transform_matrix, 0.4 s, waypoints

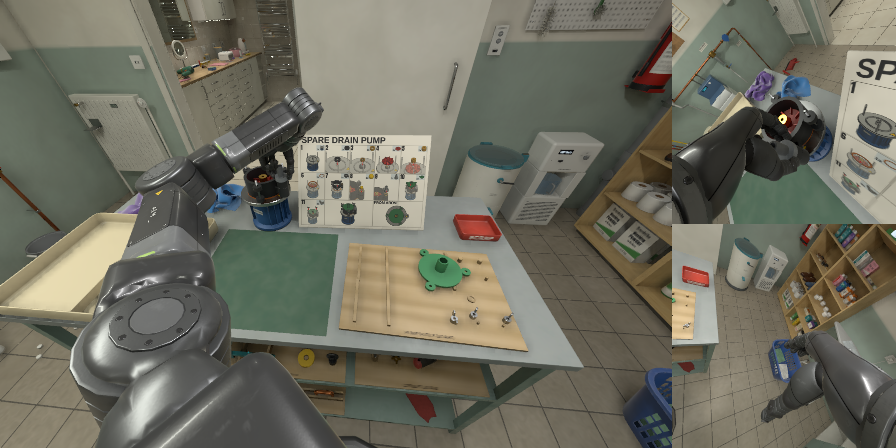R 378 -332 448, 0 0 -100, 100 0 0, 96, tips 15 -12 123, 21 106 124, 4 106 125, -13 107 122, -28 104 102. L 401 636 201, 1 1 -100, 32 -95 0, 29, tips 19 -25 125, 23 -67 125, 7 -70 126, -10 -40 66, -21 -39 60. Base. Head 45 40. Camera 64 62 565, 52 54 -66, 71 -71 -2
right matrix: -0.001 1.000 0.000 0.378 1.000 0.001 0.001 -0.332 0.001 0.000 -1.000 0.448; gripper: 0.096; thumb: 0.015 -0.012 0.123; index: 0.021 0.106 0.124; middle: 0.004 0.106 0.125; ring: -0.013 0.107 0.122; little: -0.028 0.104 0.102
left matrix: 0.947 0.320 0.005 0.401 0.320 -0.947 0.006 0.636 0.007 -0.004 -1.000 0.201; gripper: 0.029; thumb: 0.019 -0.025 0.125; index: 0.023 -0.067 0.125; middle: 0.007 -0.070 0.126; ring: -0.010 -0.040 0.066; little: -0.021 -0.039 0.060
base: 0.000 0.000 0.000
head: 0.787 0.699

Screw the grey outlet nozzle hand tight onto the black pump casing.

right matrix: -0.001 1.000 0.001 0.378 1.000 0.001 0.002 -0.332 0.002 0.001 -1.000 0.448
left matrix: 0.981 0.191 0.003 0.399 0.191 -0.982 0.000 0.635 0.003 0.001 -1.000 0.200; gripper: 0.011; thumb: 0.019 -0.051 0.115; index: 0.022 -0.055 0.121; middle: 0.006 -0.055 0.120; ring: -0.010 -0.040 0.061; little: -0.020 -0.039 0.055
